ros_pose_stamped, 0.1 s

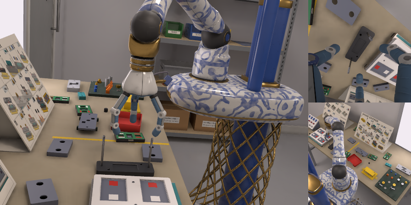R 421 459 114, 0 0 -100, 4 100 0, 94, tips 0 -55 146, 48 27 147, -47 27 147. Base. Camera 570 1261 426, -22 -93 -29, -97 20 12
pose: {position: {x: 0.4211, y: 0.4588, z: 0.1145}, orientation: {x: 0.020, y: 1.000, z: -0.001, w: 0.000}}
gripper: {position: 0.0936}
thumb: {thumb_x: 0.0000, thumb_y: -0.0548, thumb_z: 0.1463}
index: {index_x: 0.0475, index_y: 0.0274, index_z: 0.1466}
middle: {middle_x: -0.0474, middle_y: 0.0273, middle_z: 0.1468}
base: {forward: 0.0000, left: 0.0000, turn_left: 0.000}

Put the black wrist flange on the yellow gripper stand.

pose: {position: {x: 0.4348, y: 0.4741, z: 0.0862}, orientation: {x: 0.024, y: 1.000, z: 0.000, w: 0.001}}
gripper: {position: 0.0939}
thumb: {thumb_x: 0.0000, thumb_y: -0.0549, thumb_z: 0.1463}
index: {index_x: 0.0475, index_y: 0.0280, index_z: 0.1466}
middle: {middle_x: -0.0472, middle_y: 0.0280, middle_z: 0.1465}
base: {forward: -0.0001, left: 0.0000, turn_left: 0.000}
